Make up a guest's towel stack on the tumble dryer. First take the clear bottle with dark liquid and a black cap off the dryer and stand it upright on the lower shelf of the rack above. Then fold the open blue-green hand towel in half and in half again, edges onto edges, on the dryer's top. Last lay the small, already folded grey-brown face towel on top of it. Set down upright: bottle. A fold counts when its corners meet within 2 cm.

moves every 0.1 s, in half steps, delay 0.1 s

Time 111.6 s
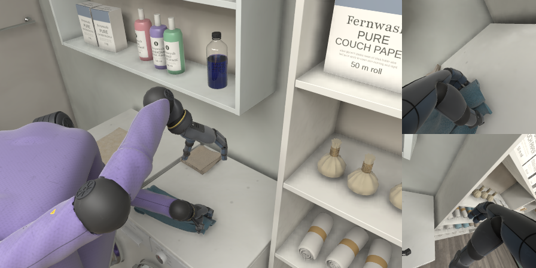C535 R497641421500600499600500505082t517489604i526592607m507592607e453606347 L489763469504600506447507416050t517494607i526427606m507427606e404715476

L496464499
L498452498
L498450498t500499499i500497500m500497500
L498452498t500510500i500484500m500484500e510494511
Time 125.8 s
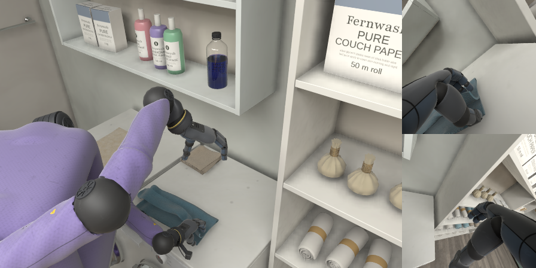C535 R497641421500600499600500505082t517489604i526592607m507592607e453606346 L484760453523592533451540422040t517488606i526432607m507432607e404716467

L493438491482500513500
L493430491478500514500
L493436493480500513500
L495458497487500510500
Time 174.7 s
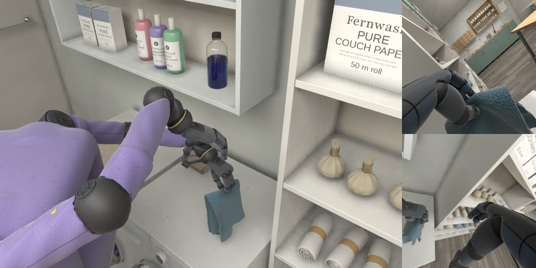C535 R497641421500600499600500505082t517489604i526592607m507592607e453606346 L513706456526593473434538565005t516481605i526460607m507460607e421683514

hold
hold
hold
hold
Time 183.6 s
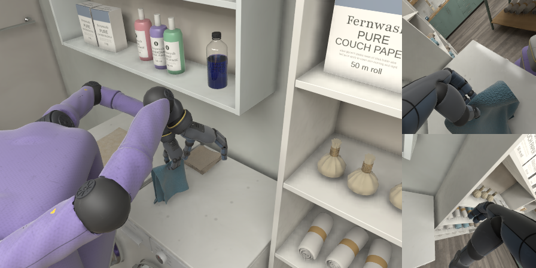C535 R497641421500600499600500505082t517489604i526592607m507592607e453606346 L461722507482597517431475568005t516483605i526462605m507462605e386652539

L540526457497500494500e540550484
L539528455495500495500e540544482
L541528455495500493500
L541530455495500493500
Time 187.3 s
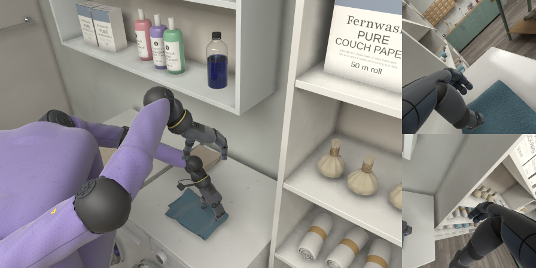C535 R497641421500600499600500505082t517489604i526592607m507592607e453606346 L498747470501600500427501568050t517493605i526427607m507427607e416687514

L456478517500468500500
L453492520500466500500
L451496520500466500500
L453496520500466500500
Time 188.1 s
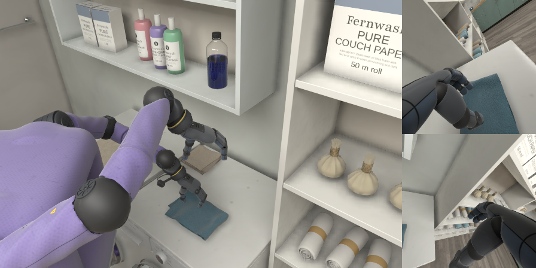C535 R497641421500600499600500505082t517489604i526592607m507592607e453606346 L479741479500600500403500526050t517493605i526427607m507427607e395683526

L453498520500466500500
L453498520500466502500
L453498520500466502500
L453498520500464500500
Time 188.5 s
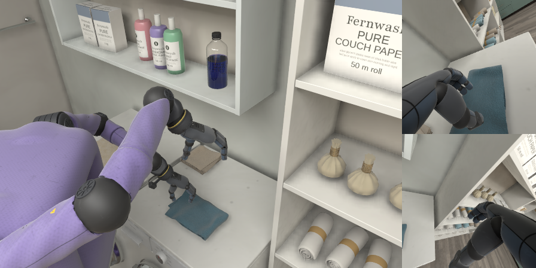C535 R497641421500600499600500505082t517489604i526592607m507592607e453606346 L469741484500600500400500500050t517493605i526427607m507427607e387681529

L456498519500466500500
L471498511500480500500
hold
hold
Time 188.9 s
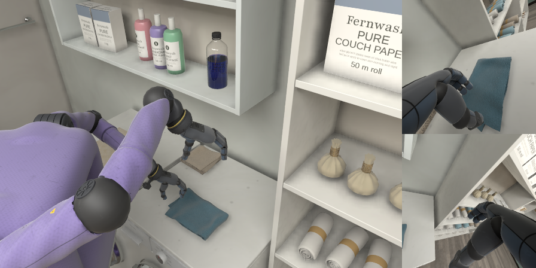C535 R496641421500600499600500505082t517489604i526592607m507592607e453606346 L460741488501600500403501478050t517493605i526427607m507427607e381679531

hold
L505500503502516500500t500499500
L509504509500530500500t500492500i500505500m500503500
L510506511500536500500t500497500i500503500
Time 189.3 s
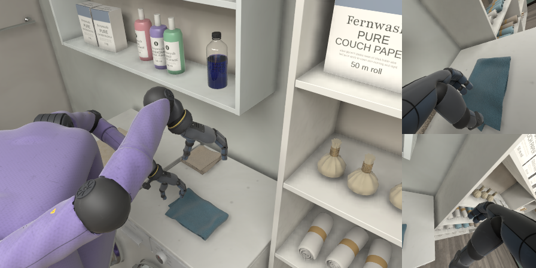C535 R497641421500600499600500505082t517489604i526592607m507592607e453606346 L461742489501600500402501482050t517493605i526427607m507427607e381678531

L509506509500536498500t501489500i500507499m500504500
L511504508500536498500t500501500i500501500m500501500
L509504509500536498500
L510504511500534498500
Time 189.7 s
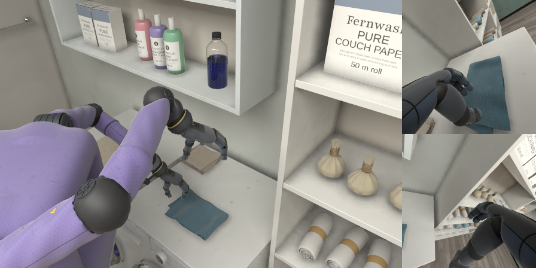C535 R497641421500600499600500505082t517489604i526592607m507592607e453606346 L464744491501600500400501510038t517485606i526432607m507432607e383672534

L510506511500534498500i500499500m500499500
L512506510500536498500
L512504510500536498500
L510504511500536498500
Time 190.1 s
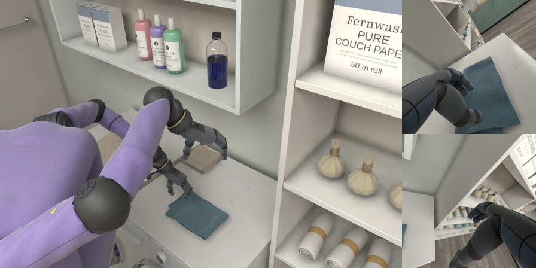C535 R497641421500600499600500505082t517489604i526592607m507592607e453606346 L467746494501600499407502536043t517489606i526430607m507430607e387668535

L510506511502534498500
L512506510502534498500
L509504507500534498500
L504500501500522498500
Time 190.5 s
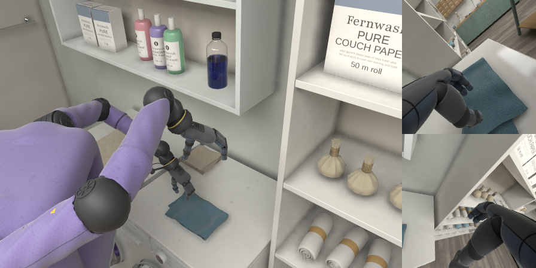C535 R497641421500600499600500505082t517489604i526592607m507592607e453606346 L469748497502600499420502559044t517489606i526430607m507430607e391668535

hold
hold
L496526501498500498500
L494556503495500495500
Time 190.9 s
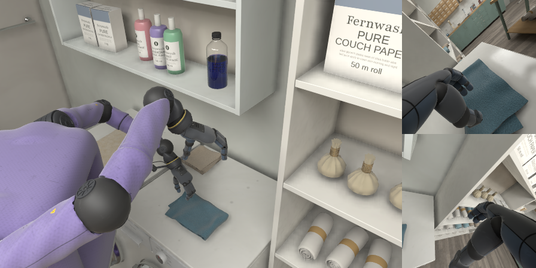C535 R497641421500600499600500505082t517489604i526592607m507592607e453606346 L470748497502600498426503567044t517489606i526430607m507430607e392669534

L494556501495500495500
L496544501
L496534499
L498526498
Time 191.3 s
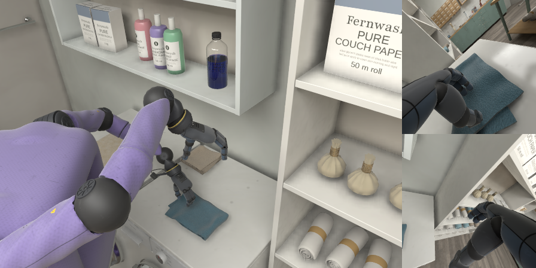C535 R497641421500600499600500505082t517489604i526592607m507592607e453606346 L470760498505600495426507567044t517489606i526430607m507430607e392677530

L498514498
hold
hold
hold
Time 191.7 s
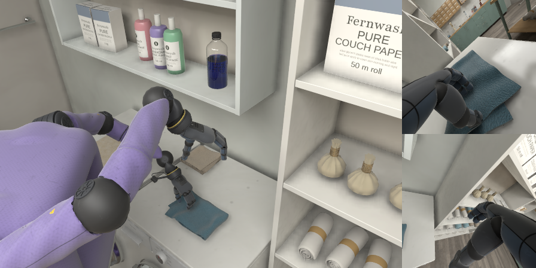C535 R496641421500600499600500505082t517489604i526592607m507592607e453606346 L470763498505600495426507567044t517490605i526430607m507430607e393680529

L499504496t500494500i500505500m500505500
L501502496
L501502494i500505500m500505500
L499504494t500495500i500505500m500505500
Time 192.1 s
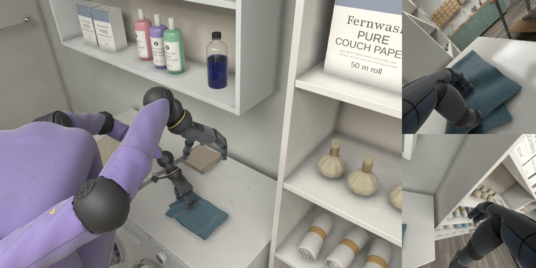C535 R497641421500600499600500505082t517489604i526592607m507592607e453606346 L470763498505600495426507567039t517488605i526433607m507433607e393680529

L499502494i500505500m500505500
L499502494t500496500i500505500m500505500
L501504494t500496500i500505500m500505500
L501504494t500495500i500505500m500505500
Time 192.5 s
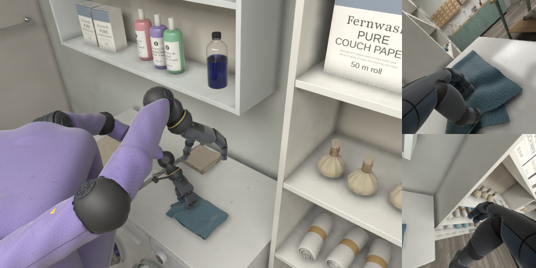C535 R497641421500600499600500505082t517489604i526592607m507592607e453606346 L471763497505600495426507567032t517485606i526438607m507438607e394680529

L499502494i500505500m500505500
L499504494t501500500i500505500m500505500
L501504494t501501500i500505500m500505500e508500499
L501502494i500505500m500505500
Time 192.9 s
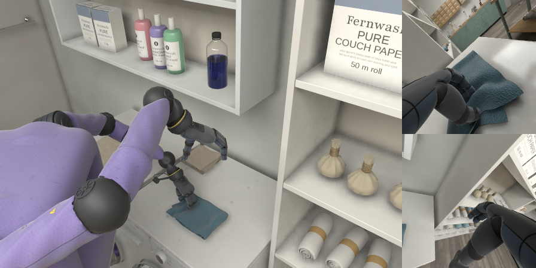C535 R497641421500600499600500505082t517489604i526592607m507592607e453606346 L472763496505600495426507567025t516483606i526442607m507442607e394681528

L499504494i500505500m500505500
L499504494i500505500m500505500
L499504494i500505500m500505500
L499504494i500506500m500506500
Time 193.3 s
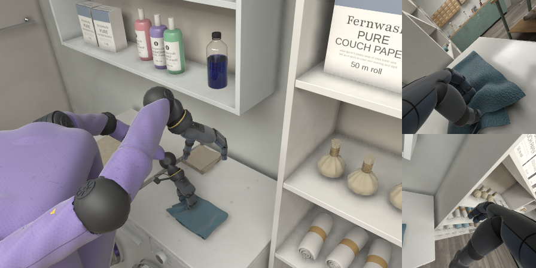C535 R497641421500600499600500505082t517489604i526592607m507592607e453606346 L473763495505600495426507567023t516486606i526448607m507448607e396680528

L499504494i500506500m500506500
L499504494i500506500m500506500
Li500506500m500506500
Li500506500m500506500
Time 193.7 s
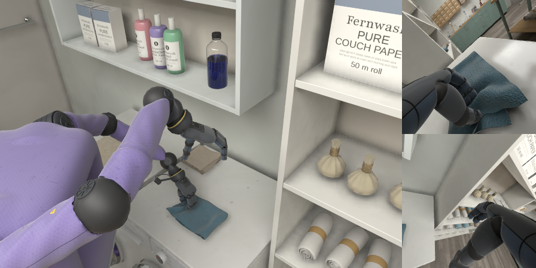C535 R497641421500600499600500505082t517489604i526592607m507592607e453606346 L474763494506600495426507567018t516487606i526453607m507453607e396681528

Lt501488498i500505497m500503498
Lt502474495i500513493m500507496
Lt503463488i500519487m500511493
Lt504466487i500520487m500511494
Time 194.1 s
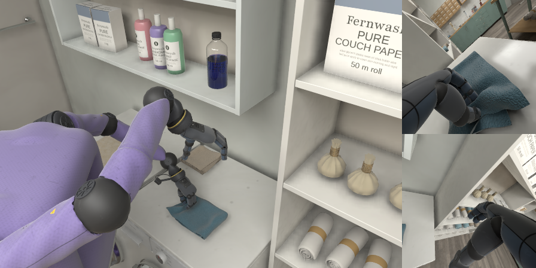C535 R497641421500600499600500505082t517489604i526592607m507592607e453606346 L474763494505600495426507567007t517481605i526459606m507459606e396681528

Lt503468487
L497502496t503468487i500520487m500511494
Lt503467486i500521486m500512494
L497502494
hold
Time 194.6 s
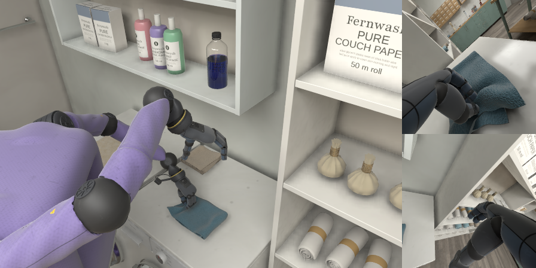C535 R496641421500600499600500505082t517489604i526592607m507592607e453606346 L474763494505600495426507567002t517477605i526460606m507460606e396681528

Lt504466486
Lt504466485
L497500496m500512493
L495486497
L495472497
L499460496t504466485
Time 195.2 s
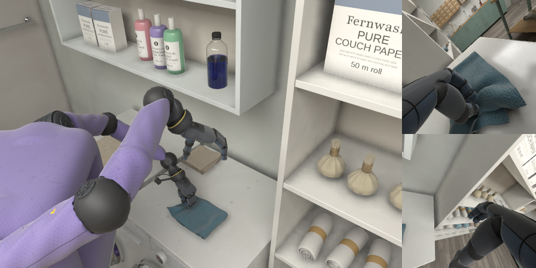C535 R497641421500600499600500505082t517489604i526592607m507592607e453606346 L474762494505600495426507567002t517477605i526460606m507460606e396680528

L503452493
L506450489
L510450486
L512448486
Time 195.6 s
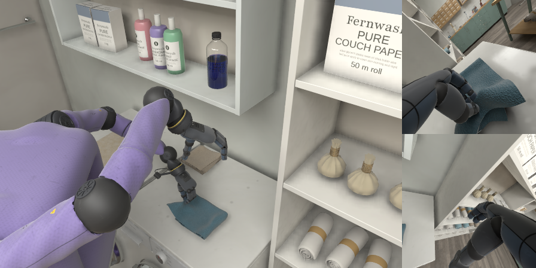C535 R497641421500600499600500505082t517489604i526592607m507592607e453606346 L475753493505600495426507567002t517477605i526460606m507460606e396675531

L510452486
L504470489
hold
L498496498
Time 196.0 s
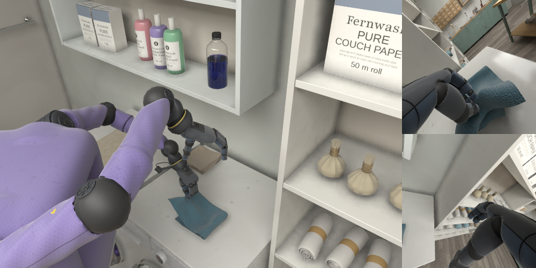C535 R497641421500600499600500505082t517489604i526592607m507592607e453606346 L477744491505600495426507567002t517477605i526460606m507460606e397671532

hold
hold
hold
L513476482
L529456467
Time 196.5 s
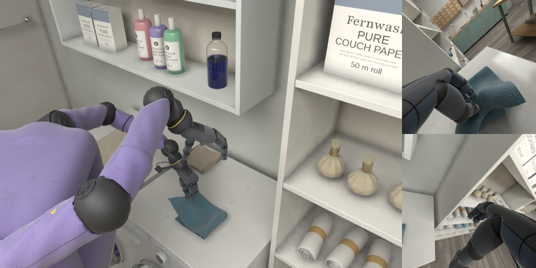C535 R497641421500600499600500505082t517489604i526592607m507592607e453606346 L478744491505600495426507567002t517477605i526460606m507460606e396671532

L538450460
L541454455
L545462452502502502500
L549470450503502504500
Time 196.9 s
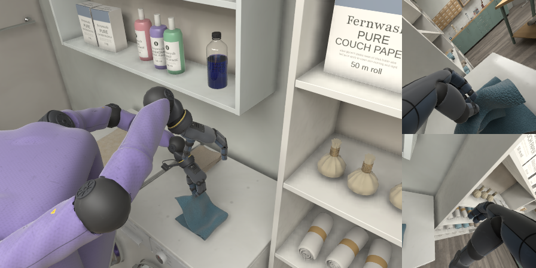C535 R497641421500600499600500505082t517489604i526592607m507592607e453606346 L487734482505600495426507567002t517477605i526460606m507460606e403672530

L552478447505500503500
L554486445505500503500
L552494445505500503500e565512453
L550504447
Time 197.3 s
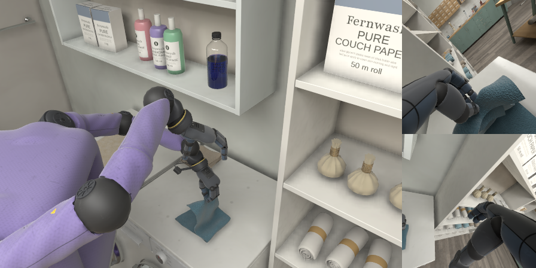C535 R497641421500600499600500505082t517489604i526592607m507592607e453606346 L499731470502600498426502567002t517477605i526460606m507460606e415676522

L547516452502500502500
L542526457
L538532460
L534536462
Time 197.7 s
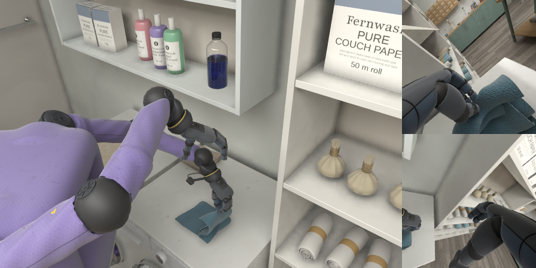C535 R497641421500600499600500505082t517489604i526592607m507592607e453606346 L509735461500600500426500567002t517477605i526460606m507460606e427680511

L533538464
L533540464
L535540464
L535540464
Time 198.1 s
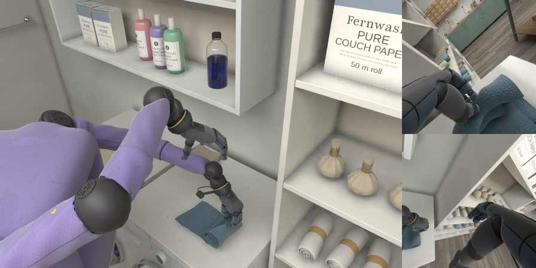C535 R497641421500600499600500505082t517489604i526592607m507592607e453606346 L517745453500600499426500568002t517477605i526460606m507460606e434684499

L535538464
L531534467
L517520479
hold
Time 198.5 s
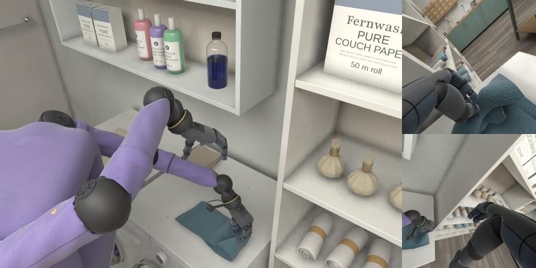C535 R497641421500600499600500505082t517489604i526592607m507592607e453606346 L525754446500600499426500568002t517477605i526460606m507460606e442685482

hold
L496496501500498500500
hold
hold
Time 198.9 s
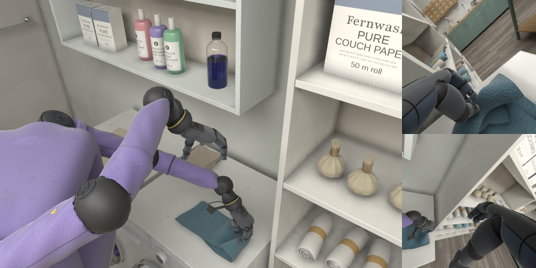C535 R496641421500600499600500505082t517489604i526592607m507592607e453606346 L525754446500600499426500567002t517477605i526460606m507460606e442685479

hold
hold
hold
L494494501
hold
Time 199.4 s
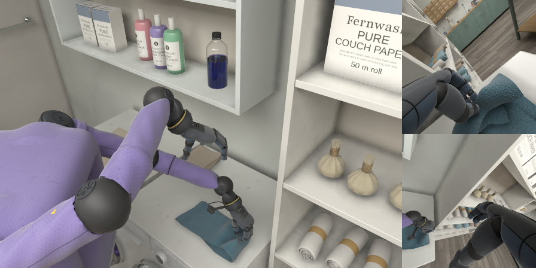C535 R497641421500600499600500505082t517489604i526592607m507592607e453606346 L525754446500600499426501567002t517477605i526460606m507460606e442685479

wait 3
Lt503466486
Lt503470489i500515489m500507495
Lt501489497i500496498m500490500
Lt499510500i500475500m500477501
Lt499518500i500473500m500474500
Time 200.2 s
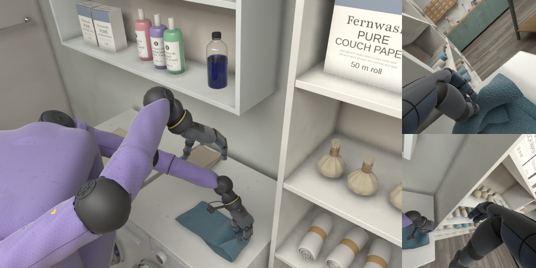C535 R497641421500600499600500505082t517489604i526592607m507592607e453606346 L525754446500600499426500567003t517476605i526457606m507457606e442685480

Lt499522500i500474499m500477499
Lt500512500i500485499m500485499
Li500493500m500493500
hold
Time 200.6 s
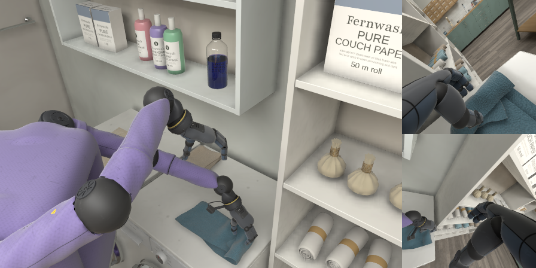C535 R497641421500600499600500505082t517489604i526592607m507592607e453606346 L525754446500600499426500567048t517493605i526429606m507429606e442685480

hold
Li500501500m500501500
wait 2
L494464501
L490432504
L480426515
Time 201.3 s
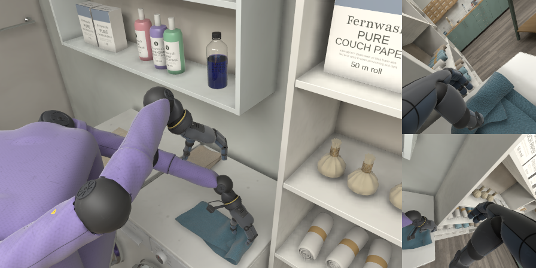C535 R497641421500600499600500505082t517489604i526592607m507592607e453606346 L525751446500600499426500567050t517493605i526427607m507427607e442685483

L466438528
L446464545e462490579
L432492557e448496581
L425508565
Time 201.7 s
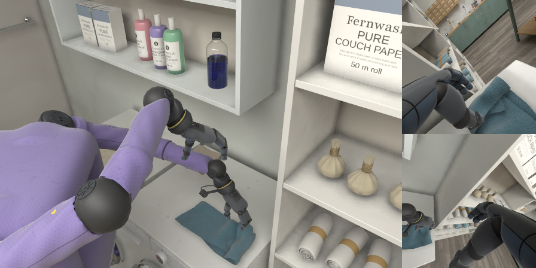C535 R497641421500600499600500505082t517489604i526592607m507592607e453606346 L518739452501600500426501567050t517493605i526427606m507427606e436682499

L425510565498502498500
L425510565
L427510562
L427510564
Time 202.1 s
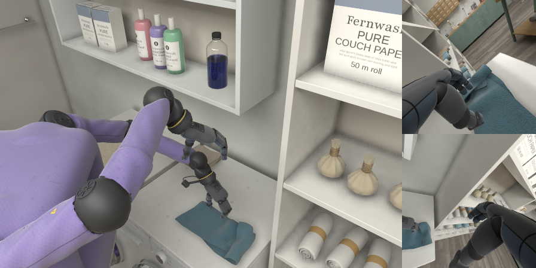C535 R497641421500600499600500505082t517489604i526592607m507592607e453606346 L502741467502600499426502567050t517493605i526427607m507427606e421681516

L427510564500500500500
L427510564
L430508560498500498500
L457504535
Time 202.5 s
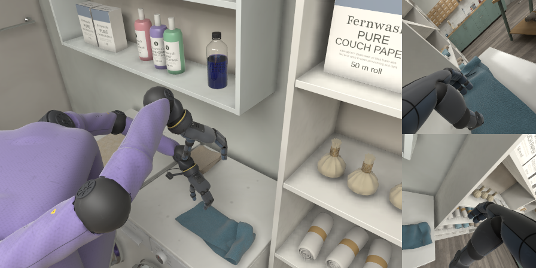C535 R497641421500600499600500505082t517489604i526592607m507592607e453606346 L486744482502600499426502567050t517493605i526427607m507427607e406677527

L485500508
hold
hold
hold
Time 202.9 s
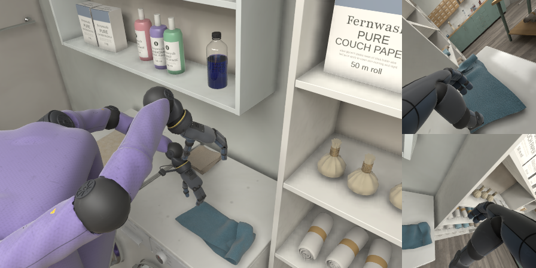C535 R497641421500600499600500505082t517489604i526592607m507592607e453606346 L481745487502600498426503567050t517493605i526427607m507427607e401674530

hold
hold
L500498498
hold
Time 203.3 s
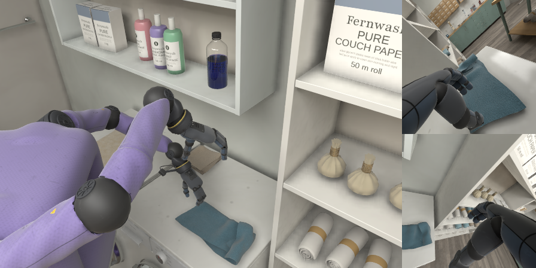C535 R497641421500600499600500505082t517489604i526592607m507592607e453606346 L481745487502600498426503567050t517493605i526427607m507427607e401674530

hold
hold
L498520486500504500500i500499500m500499500
L498546476500508500500
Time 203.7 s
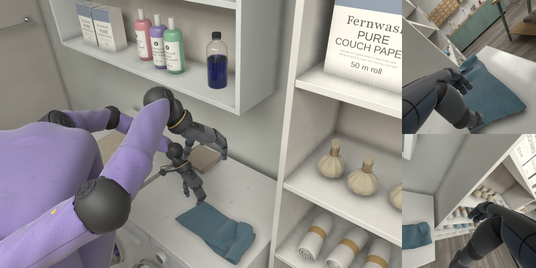C535 R497641421500600499600500505082t517489604i526592607m507592607e453606346 L481746487502600498426503568050t517493605i526427607m507427607e401674530

L498554474500510500500
L499550478502510500500
L497542484502506500500e517522479
L496532490
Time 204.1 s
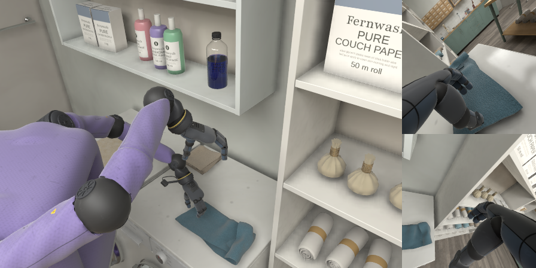C535 R497641421500600499600500505082t517489604i526592607m507592607e453606346 L481758482502600498432503573051t517493605i526426606m507426606e404682525

L499524496
L498522498
L498512498
L498504498
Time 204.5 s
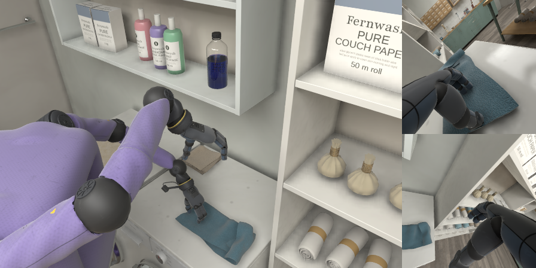C535 R497641421500600499600500505082t517489604i526592607m507592607e453606346 L481763481502600498432503573051t517493605i526427606m507427606e405685522

Li500499500m500499500
hold
hold
L499502496t500494500i500505500m500505500
hold
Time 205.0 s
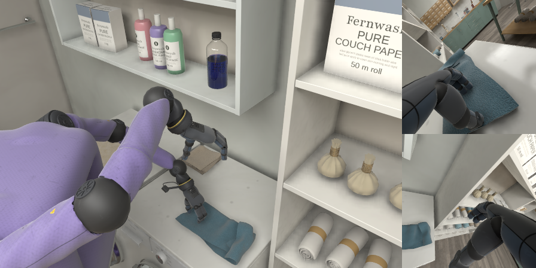C535 R497641421500600499600500505082t517489604i526592607m507592607e453606346 L481763481502600498432503573051t517493605i526427606m507427606e406685522

L501502494i500505500m500505500
L501502494t500495500i500505500m500505500
L499502494t500495500i500505500m500505500
L499502494i500505500m500505500
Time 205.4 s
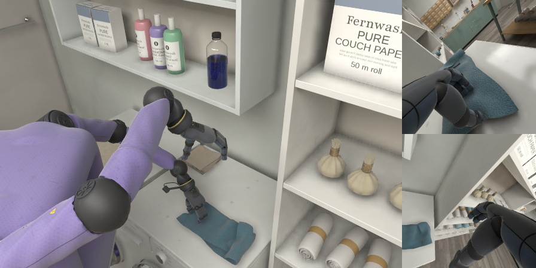C535 R497641421500600499600500505082t517489604i526592607m507592607e453606346 L482763480502600498432503573042t517490605i526433606m507433606e406685521

L501502494t500495500i500505500m500505500
L501502494i500505500m500505500
L499502494t500495500i500505500m500505500
L499502494t500501500i500505500m500505500
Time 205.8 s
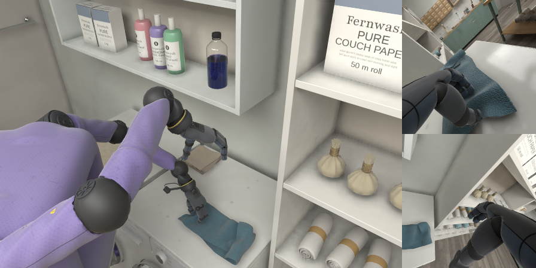C535 R497641421500600499600500505082t517489604i526592607m507592607e453606346 L483763479502600498432503573033t517487605i526438606m507438606e407685521

L499502494i500505500m500505500
L499502494i500505500m500505500
L499502494i500505500m500505500
L499502494i500505500m500505500
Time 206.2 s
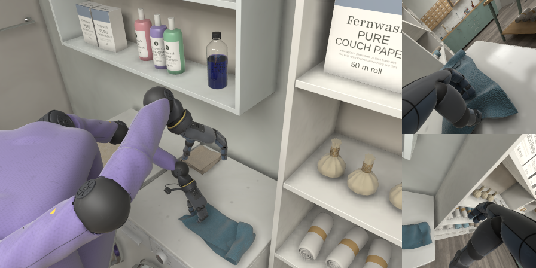C535 R497641421500600499600500505082t517489604i526592607m507592607e453606346 L484763479502600498432503573030t517489605i526443606m507443606e408686520

L499502494i500505500m500505500
L499502494i500505500m500505500
L499502494i500505500m500505500
L499502496i500505500m500505500
